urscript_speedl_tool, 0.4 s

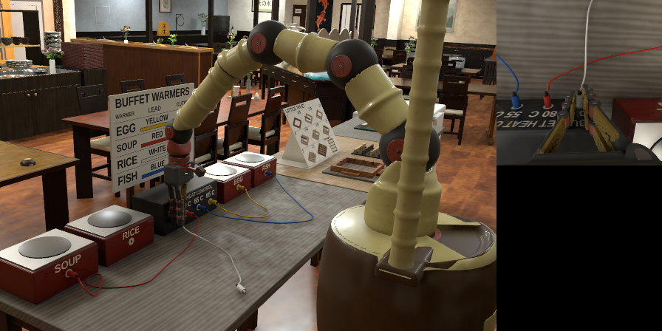R -190 619 1493, 1 100 -1, -47 0 -88, 12. Base. Camera 674, 1 28 96, 100 -4 0

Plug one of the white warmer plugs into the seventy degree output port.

speedl(in_tool([0.013, 0.000, 0.003, -0.01, 0.03, 0.01]), a=5)
rq_move(254)
set_base([0.000, 0.000, 0.000])
